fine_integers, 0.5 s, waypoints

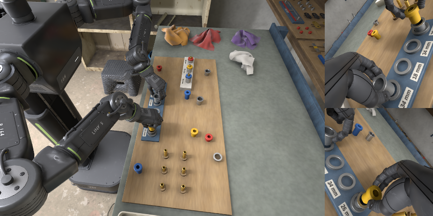R 453 -133 948, 5 2 -100, 92 38 5, 23, tips 12 21 104, 20 58 106, 6 57 105, -8 35 47, -18 35 43. L 449 31 922, 3 -2 -100, -88 48 -4, 19, tips 13 -23 104, 20 -54 105, 5 -54 105, -8 -35 47, -18 -35 42. Base. Camera 554 -509 1539, -9 61 -79, 99 12 -2
45272,-13267,94778,17270,25895,625,2316,1221,2142,10442,1964,5765,10552,557,5672,10543,-848,3510,4715,-1832,3502,4306,44942,3074,92163,-15890,26872,-477,1885,1253,-2255,10402,1955,-5406,10507,468,-5395,10495,-823,-3544,4719,-1845,-3532,4247,0,0,0

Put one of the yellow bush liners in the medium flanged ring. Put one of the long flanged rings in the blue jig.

45150,-13383,93886,17268,25894,619,830,1295,3457,10130,1870,5116,10411,542,4996,10328,-855,3523,4686,-1802,3508,4317,45060,2897,91298,-15886,26863,-598,445,1309,-3451,10105,1867,-4753,10327,462,-4856,10304,-835,-3471,4797,-1820,-3535,4235,9,11,1
